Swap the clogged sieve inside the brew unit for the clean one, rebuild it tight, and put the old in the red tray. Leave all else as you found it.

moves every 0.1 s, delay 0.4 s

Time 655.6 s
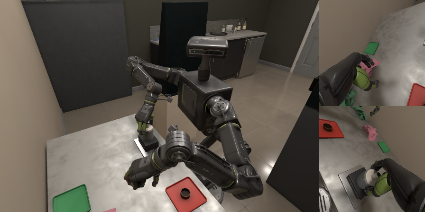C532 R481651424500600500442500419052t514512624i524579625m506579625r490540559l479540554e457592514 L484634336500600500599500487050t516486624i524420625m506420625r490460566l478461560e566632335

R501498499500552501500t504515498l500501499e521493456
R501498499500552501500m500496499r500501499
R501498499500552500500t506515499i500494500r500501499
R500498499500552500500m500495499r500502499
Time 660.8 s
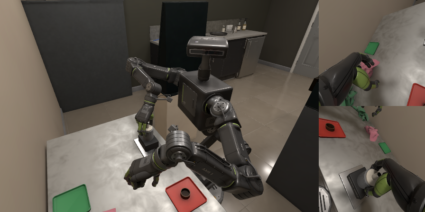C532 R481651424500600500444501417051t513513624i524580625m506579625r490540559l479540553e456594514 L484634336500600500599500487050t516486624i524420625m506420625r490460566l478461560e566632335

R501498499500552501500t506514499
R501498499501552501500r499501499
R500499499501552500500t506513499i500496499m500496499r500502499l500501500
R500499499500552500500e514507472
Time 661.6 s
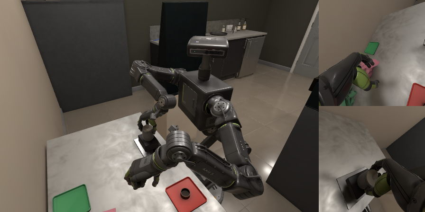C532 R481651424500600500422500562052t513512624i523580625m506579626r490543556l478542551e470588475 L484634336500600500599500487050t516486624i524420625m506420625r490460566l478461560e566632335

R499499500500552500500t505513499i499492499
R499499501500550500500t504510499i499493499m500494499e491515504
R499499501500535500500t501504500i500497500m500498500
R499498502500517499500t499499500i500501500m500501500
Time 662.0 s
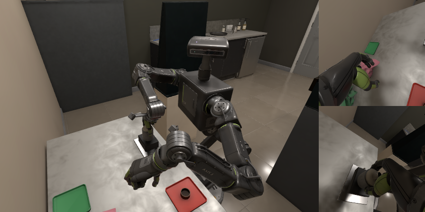C532 R482651424500600500489500599052t514513624i523581626m505580626r490543556l478542551e473590470 L485634336500600500599500487050t516486624i524420625m506420625r490460566l478461560e565632335

R499498502499507499500t500497500i500503500m500503500
R500499501499502500500t501495500i500505500m500505500
R501499501t501494500i501506500m501507500r500500503l500500502
Rt501496500i501503500m501505500r500498506l501498505
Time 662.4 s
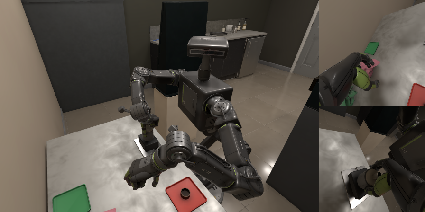C532 R482651423500600501538499592053t514513624i523582626m505580626r490543556l478542551e470594471 L484634336500600500599500487050t516486624i524420625m506420625r490460566l478461560e565632335

Rm501502500r500499504l501496505
Ri500499500r500498505l501498505
R501499502500490500500r500499504l500500503
R500499502500469500500r500498503l500500503e509492491
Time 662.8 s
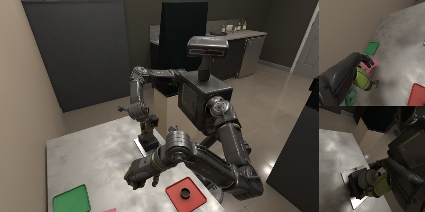C532 R481651423500600500541500591066t514507624i524588626m506587626r490542559l478542553e470594472 L484634336500600500599500487050t516486624i524420625m506420625r490460566l478461560e566632335

R500499501500453500500t500501500r500500502e512486491
R501498501500448500500r500500502
R501499501500448500500
R499499502500448500500
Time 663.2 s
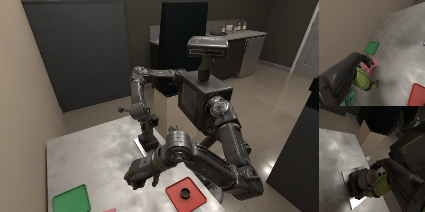C532 R481651424500600500521500598066t515506624i524587626m506587626r490540564l478539558e471593471 L484634336500600500599500487050t516486624i524420625m506420625r490460566l478461560e566632335

R499499502500447500500e497486513
R500499501500447500500
R501499501500448500500
R500499501500448500500e484500529
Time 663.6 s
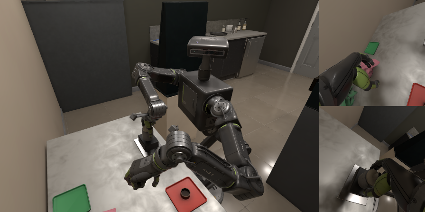C532 R481651423500600500453500588065t515507624i524587626m506587626r490540566l478539560e473588471 L484634336500600500599500487050t516486624i524420625m506420625r490460566l478461560e566632335

R500499502500448500500
R500499502500448500500e480507541
R500499501500448500500
R500500501500447499500
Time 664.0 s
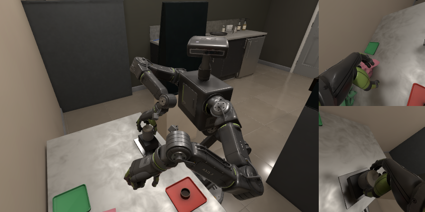C532 R481651423500600500404500527065t515507624i524587626m506587626r490540566l478539560e470583479 L484634336500600500599500487050t516486624i524420625m506420625r490460566l478461560e566632335

R500500502500448499500
R500500502500450500500
R500499501500453500500t500505500i500496500m500495499
R500499501500457499500e496512527
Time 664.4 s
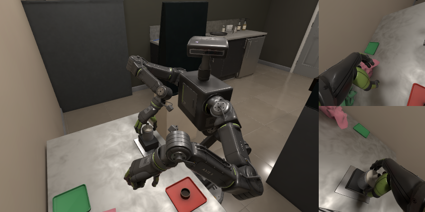C532 R481651424500600500413500450065t515507624i524587626m506587626r490540566l478539560e461586497 L484634336500600500599500487050t516486624i524420625m506420625r490460566l478461560e566632335

R499500501499460498500t500505500i500496500m500495500
R499499501499469498500t500504500i500495500m500495500
R499499501499482499500t500501500i500499500m500499500
R500499501500492500500t500505500i500498500m500499500r500500499l501500499
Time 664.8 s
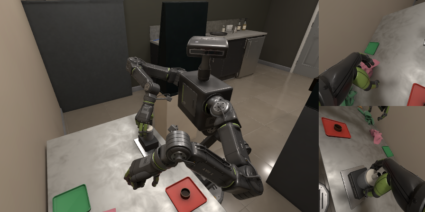C532 R481651424499600501470500405060t515509624i524585626m506585625r490540566l478539560e456593516 L484634336500600500599500487050t516486624i524420625m506420625r490460566l478461560e566632335

R501499501500499500500t500511499i500495499m500497499r500500497l501500497
R501499501500503500500t500514499i499493500m500495499
R501499501500506500500m500495499r500500497l501500497
R501499501500515500500t501515498i499491499m500493499r500500497l501500497
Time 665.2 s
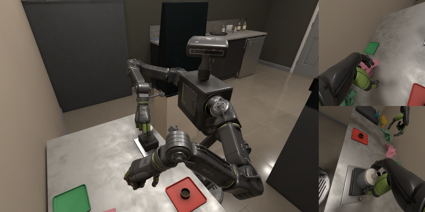C532 R480651424500600500509500400055t516512624i524582626m506581625r490540566l479539559e455599521 L484634336500600500599500487050t516486624i524420625m506420625r490460566l478461560e566632335

R501499501500528500500r500500497e501495492
R501499501500536500500t502515498r500500497l500500498
R501499500500542500500t503515498r500500497l500500498
R501499500500547501500
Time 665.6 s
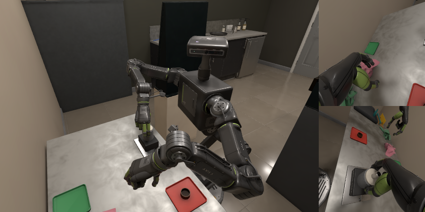C532 R480651424500600500502500400052t514514624i524581626m506580625r490540563l479539556e455598521 L484634336500600500599500487050t516486624i524420625m506420625r490460566l478461560e566632335

R501499500500550501500
R501499500500551501500t504515498i500494499m500495499r500501498l500501499
R501498499500552501500
R501498499500552501500e519490450
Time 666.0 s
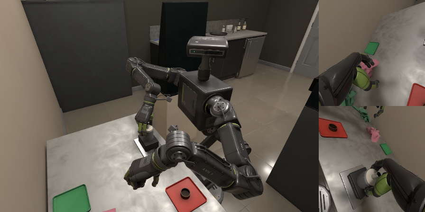C532 R481652424500600500440500420052t514513624i524580625m506579625r491540559l479539553e457592511 L484634336500600500599500487050t516486624i524420625m506420625r490460566l478461560e566632335

R501498499500552501500t506515499i499495500m500496499r499501499l500501499e521490455
R501498499500552501500
R500498499500553500500t507515499r499502499l500501499
R500498499500553500500m500495499l500501500
